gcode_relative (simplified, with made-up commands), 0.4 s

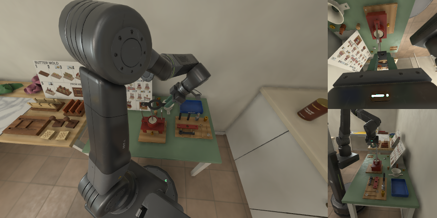R 50 -438 327, 53 25 -81, -42 91 1, 25. Base. Head -61 50. Camera -134 -69 775, 31 -56 -77, -88 -48 0

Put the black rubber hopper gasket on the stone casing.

G91 G1 X28.5 Y-4.1 Z-17.3 A0.0 B0.0 C0.0 S0.4
